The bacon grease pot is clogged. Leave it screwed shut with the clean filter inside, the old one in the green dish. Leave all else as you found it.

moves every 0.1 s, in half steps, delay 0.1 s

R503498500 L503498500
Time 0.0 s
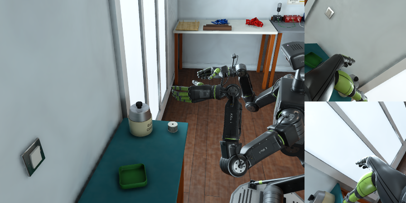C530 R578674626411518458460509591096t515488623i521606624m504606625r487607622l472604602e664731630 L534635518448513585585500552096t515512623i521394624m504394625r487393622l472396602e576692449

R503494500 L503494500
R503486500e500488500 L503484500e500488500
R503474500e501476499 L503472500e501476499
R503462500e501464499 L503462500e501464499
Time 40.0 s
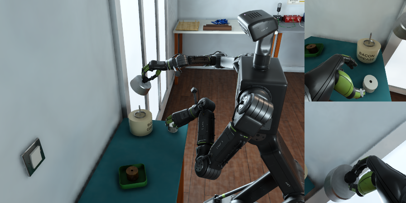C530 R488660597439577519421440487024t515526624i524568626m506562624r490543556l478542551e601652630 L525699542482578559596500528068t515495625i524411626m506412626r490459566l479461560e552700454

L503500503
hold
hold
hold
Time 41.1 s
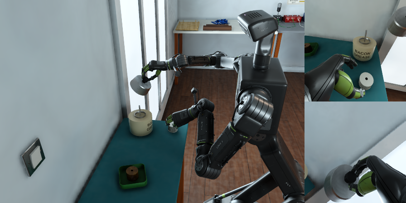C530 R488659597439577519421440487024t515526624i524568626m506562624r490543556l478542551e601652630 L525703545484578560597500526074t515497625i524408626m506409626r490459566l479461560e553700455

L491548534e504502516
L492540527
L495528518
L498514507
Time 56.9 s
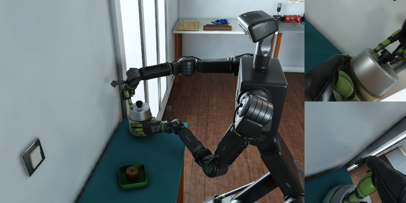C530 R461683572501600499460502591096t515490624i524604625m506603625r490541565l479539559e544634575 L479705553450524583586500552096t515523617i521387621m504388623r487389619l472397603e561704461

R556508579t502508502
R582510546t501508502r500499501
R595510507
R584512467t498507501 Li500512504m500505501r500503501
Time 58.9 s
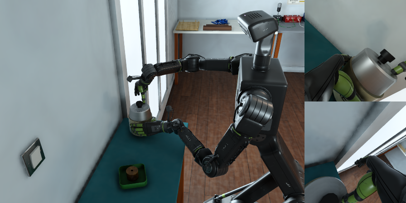C530 R482683575499600498460501592096t521491623i524604625m506603625r490540566l479539559e554642598 L479705553450524583586500552096t515522617i521387621m504387622r487389619l472397603e561704460

R494510412
R457510425t493503500
R429508449t494502500 Lt499497501i500513505r500504502
R418508487
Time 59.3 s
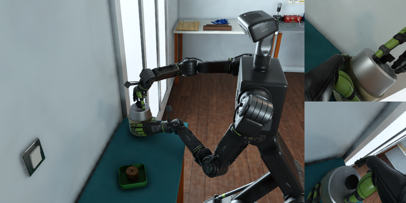C530 R473683561500600498460502592093t511495624i524604625m506603625r490540566l479539559e547641582 L479705553450524583586500552096t515522617i521387621m504387622r487389619l472397603e561704460

R420506523t502500500
R442506561t505501501 Lm500505501r500506502
R471504586t507502501
R510506592t506503501
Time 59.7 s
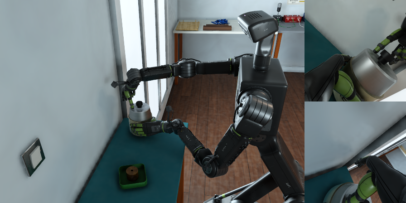C530 R461684571501600499459502591096t512491623i524604625m506603625r490540566l479539559e544638573 L479705553450524583586500552096t515523617i521388621m504388623r487390620l472397603e561704461

R549506583t505504501
R578508553
R594510518
R590510475
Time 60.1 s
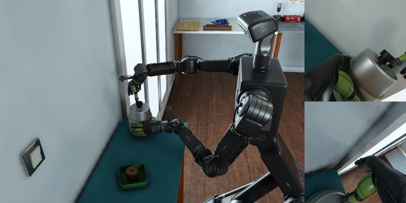C530 R474684582499600499460501592096t519492624i524604625m506603625r490540566l479539559e553643595 L479705553450524583586500552096t515523617i521387621m504388622r487390620l472397603e561704460

R571510441t497503500
R532510420t496502500
R498510416t495502500
R476510437t496501500
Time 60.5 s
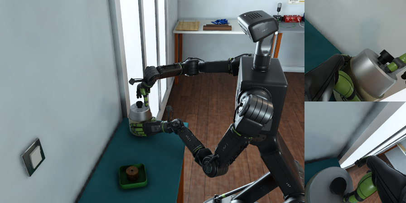C530 R481683567499600498460501592094t517494624i524604625m506603625r490540566l479539559e551646591 L479705553450524583586500552096t515523617i521387621m504388622r487390620l472397603e561704460

R473510463t497502500
R482510481t502499500
Rt507498501
Rt511498501
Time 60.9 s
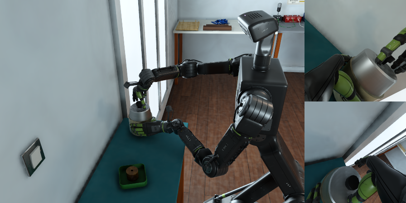C530 R477683563501600499459502591092t506497623i524604625m506603625r490540566l479539559e549645585 L479705553450524583586500552096t515523617i521387621m504388622r487390620l472397603e561704460

Rt513498501
Rt514498501
Rt515498501
Rt514499501
Rt513500500
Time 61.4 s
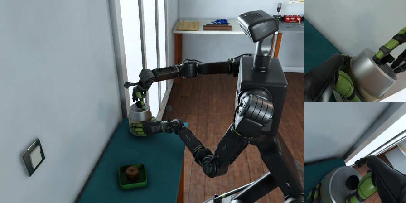C530 R477684563501600499459502591095t513493624i524604625m506603625r490540566l479539559e549645585 L479705553450524583586500552096t515523617i521387621m504388622r487390620l472397603e561704460

R501498499500500500500t508504502i500496500m500497500
R503492492501498501500t502515502i500487501m500488500e499488501
R506486486506494503500t496515501i500487500m500488500e498478504
R509484483504482502500t495510499i500489500m500488500e501482510
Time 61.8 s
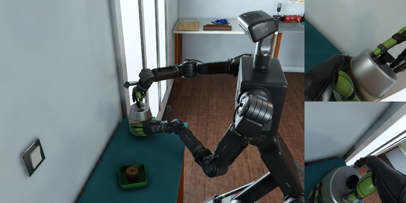C530 R477683561500600499458501591080t519500626i524595626m506596625r490540566l479539559e548642586 L479705553450524583586500552096t515523617i521388621m504388622r487391620l472397603e561704460

R509482483501470501500t497506499i500491500m500490500 Lt498496501i500514505m500503501r501505502
R507486487500464500500i500495500m500495500
R503492494500460500500t500501500i500501500m500500499
R500496497499438499500t500506500i500499500m500499500r500500499 Li500514504r500506502
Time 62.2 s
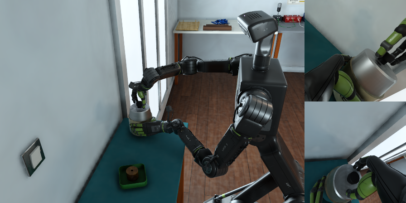C530 R478680558500600500441500581061t515509625i524585626m506585625r490540566l479539559e550641589 L479705553450524583586500552096t515523617i521388621m504388623r488391621l472397603e561704460

R501498499499412499500t500501500i500499500
R503498503499398501500t500505500i500495500m500496500l500500499
R503498503499398501500t500498500i500498500m500498500l500500501
R503496503499430501500
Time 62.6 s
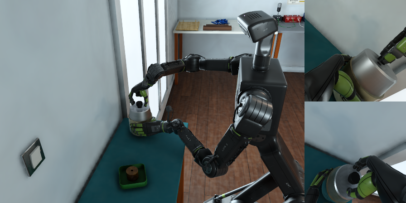C530 R478680558501600500403501523056t515512625i524583626m506583625r490540566l479539559e559643605 L479705553450524583586500552096t515523617i521388621m504388623r488391621l472397603e561704460

R501498501499472501500t500498500r500500501l500500501
hold
hold
hold
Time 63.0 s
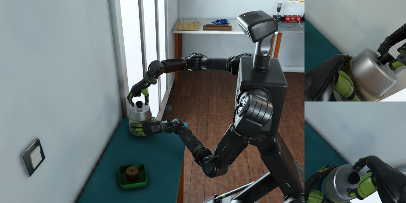C530 R478680558500600500400500502057t515511625i524583626m506583625r490540566l478539560e561643606 L479705553450524583586500552096t515523617i521388621m504388623r488391621l472397603e561704460

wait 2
R503498503
hold
R504498502
hold
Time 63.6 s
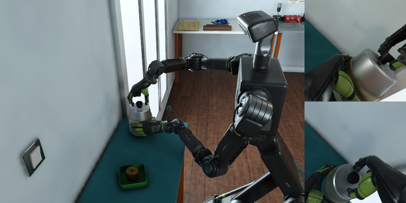C530 R478680558500600500400500502057t515511625i524583626m506583625r490540566l478539560e561644607 L479705553450524583586500552096t515523617i521388621m504388623r488390621l472397603e561704460

hold
R500496500t500509500i500491500m500491500
R499496501t500512500i500488500m500488500
Ri500488500m500488500 Lt500496501r500507502
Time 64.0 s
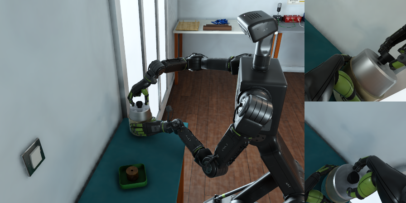C530 R478680558500600500400500502049t515514625i524579626m506579625r490540566l478539560e561644607 L479705553450524583586500552096t515523617i521388621m504388623r488390621l472397603e561704460

Rt500511500i500487500m500488500
Rt500510500i500488500m500488500
Rt500505500i500498500m500496500
R503498500500502500500t501513496i499493497m500496497r500501498l501500498
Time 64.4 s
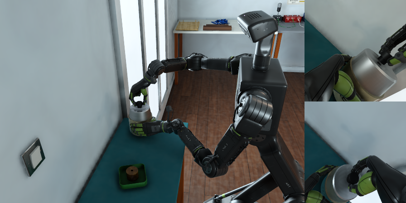C530 R477679559500600500400500502029t515523626i525567627m506567626r490540566l478539560e561643606 L479705553450525583586500552096t515523617i521388621m504388623r487391621l472397603e561704460

Rt503527490i498487494m499490494r500500497
Rt504536485i497481493m499484492l501500497
R503496500500502500500t504534486r500500497
R501496501500508500500t505535486i497480493m500483493r500500497l500500497
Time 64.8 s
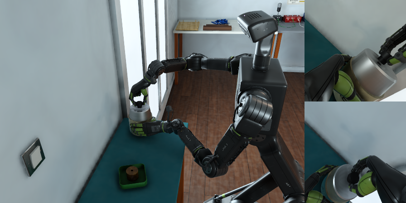C530 R478680558500600500400500503027t514525624i524568625m506567625r490540563l479539557e561643606 L479705553450525583586500552096t515523617i521388621m504388623r487391621l472397603e561704460

R500496500500516500500r500500497
R501496501500522500500r500500497l500500498
R501496501500526500500i496480494r500500497l501501498
R501496501501530501500
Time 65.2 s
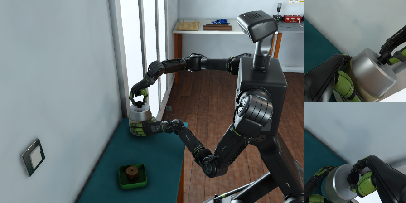C530 R478680558500600499402501518026t511525624i525566625m507567625r491540560l479540554e559643604 L479705553450525583586500552096t515523617i521388621m504388623r487391621l472397603e561704460

R501496501501530501500t510535486i496481494r500501498l500501498
R503496503500522500500
R503496503500514500500t513536486r499501498l500500498
R503496503500512500500
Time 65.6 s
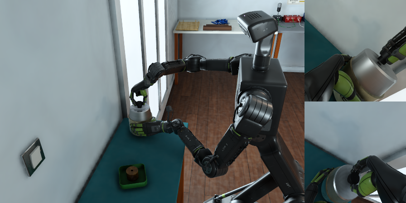C530 R477680558500600499406500533026t509525624i525565625m507567625r490541558l479541552e557644602 L479705553450524583586500552096t515523617i521388621m504388623r487391621l472397603e561704460

R503496503500512500500t514536485r499501499l500501499
R503496503500512500500
R503498500500500500500t515536485r500502499 L503498500500500500500
hold
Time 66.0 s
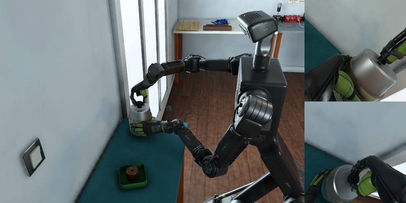C530 R477680558500600499407500538026t510525624i525565625m507567625r490542556l478542551e557644601 L479705553450525583586500551096t515523617i521388621m504388623r487391621l472397603e561704460

Rt516536485
hold
Ri495480493 Lt498496501i499514505m500503500r500506502
Rt515535486i496481493 L503498503
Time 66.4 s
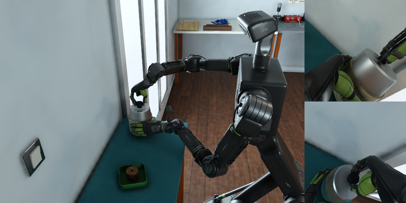C530 R478680558500600499407500536026t512525624i525566626m507567625r490543556l478542551e557644601 L479705553450525583586500552096t515523617i521388621m504388623r487391621l472397603e561704460

Rt507518495i498491497m499492497 Lt500498501i500506502m500501500r500503501
R503498500t499500500i501500500m500501500 Lt500501500i501500500m500499500r500500499
Rt499498500i500502500m500503500 Lt504503499i500498499m500497499r500497498l500497498
Rt500496500i500504500m500504500 Lt502504497i500496497m500495497r500496497l500495497
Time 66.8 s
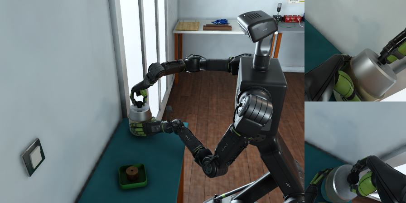C530 R478680558500600499407500537030t511523624i526568626m507569625r490543556l478542551e557644601 L479705553450525583586500552096t516524617i522386620m504387622r487390620l472397603e561704460

Rt501490500i500511500m500511500r500499502l500499502 Lt501508493i500489491m500487490r500482488l499486490
Rt503478499i501523499m500522500r500499504l501497503 Lt496511489i500485487m500485487r500481485l498484487
Rt503483500i498519499m500517500r500497505l501498505 Lt498507492m500488490r500485488
Rt502490500i498511500r500499506l500500504 Lr500495495
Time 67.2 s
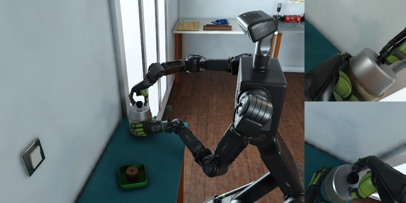C530 R478680559500600499407500537067t514505624i526587625m507587625r490541560l479539554e557644601 L479705553450525583586500551096t515535607i521373609m504372610r487371606l470381590e561704460

Ri498502500r500500504l500500503 Li500498499l499495495
Rr500501503l500499502 Lt500500501
Rt501501500r500500502l501499503 Li500501501
Rr500500502l500500502 Ll500498497
R501486499 L506496489
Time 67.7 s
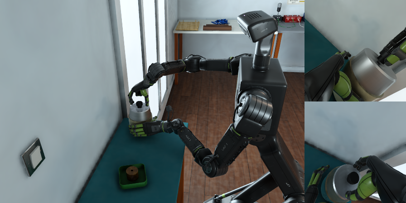C530 R478680559500600499407500537070t515504624i524589625m507589625r490541565l479539559e557644601 L479705553450525583586500551096t515535607i521371608m504370609r487370605l470377586e561704460

R503466500r500500501 L515492475
R506450506500500503500 L525486460
R511442517501500507500 L531480448
R516452526504500516500 L534476446496500498500e511504445
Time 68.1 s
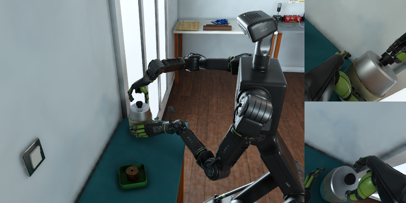C530 R478672560498600499407498537070t515504624i524589625m507589625r490541566l478539559e558640603 L483703547450525583586500552096t515535607i521371608m504370609r487370605l470378587e565706453

R520466533506500527500 L534470446490500496500e503500448
R523480539508500531500 L528466454485500490500e493496460
R524488543508500534500 L522468465478500485500e479490478
R526490547508500534500 L518466472474500484500e469488496
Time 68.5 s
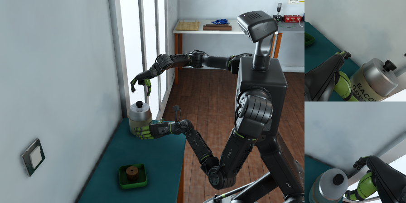C530 R482666568478597504410478537070t515504624i524589625m507589625r490541566l478539559e567642613 L490698536451535580586500552096t515536607i521371608m504370609r487370605l470378587e563705444

R526492547508500534500 L516466474471500484500e464488506
R527494546508500534500 L515464475471500484500e461486515
R527492546508500534500 L516462476472502482500
R526492545506500533500 L515462478472502482500
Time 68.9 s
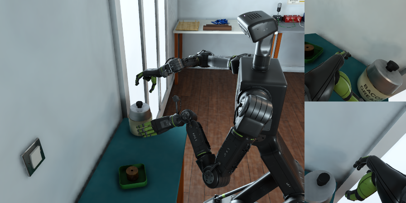C530 R486664577456589509417456535070t515504624i524589625m507589625r490541566l478539559e577645621 L493692530456554572585500552096t515536607i521371608m504370609r487370605l470378587e558703445

R523494542506500530500e560514528 L513464476472500482500
R515494527504500521500e538504517 L512474483479500487500
R507496510
hold
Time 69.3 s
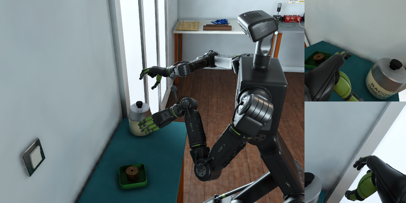C530 R490662586438577513429437532070t515504624i524589625m507589625r490541566l478539559e590648628 L496686526464572559586500551096t515536607i521371608m504370609r487370605l470378587e550699451

hold
hold
hold
hold
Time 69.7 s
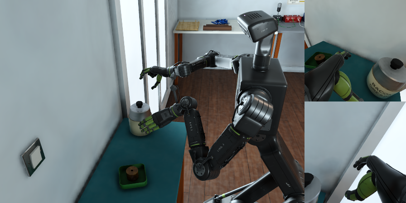C530 R490662586438577513429437532070t515504624i524589625m507589625r490541566l478539559e590648628 L496686526465572559586500551096t515536607i521371608m504370609r487370605l470378587e550699451

R502496496
hold
hold
hold
hold
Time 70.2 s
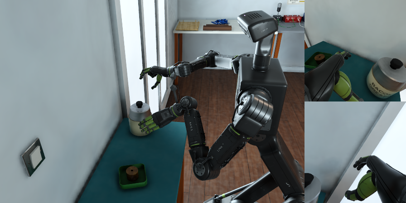C530 R490662586438577513429437532070t515504624i524589625m507589625r490541566l478539559e590648628 L496686526464572559586500551096t515536607i521371608m504370609r487370605l470378587e550699451

hold
hold
hold
hold
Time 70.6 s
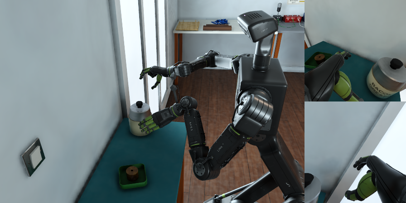C530 R490662586438577513429437532070t515504624i524589625m507589625r490541566l478539559e590648628 L496686526464572559586500551096t515536607i521371608m504370609r487370605l470378587e550699451

hold
hold
hold
hold
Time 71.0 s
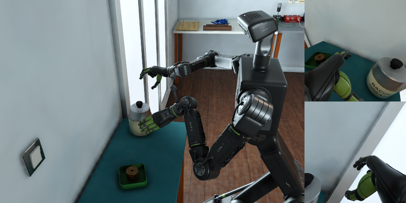C530 R490662586438577513429437532070t515504624i524589625m507589625r490541566l478539559e590648628 L496686526464572559586500551096t515536607i521371608m504370609r487370605l470378587e550699451

done
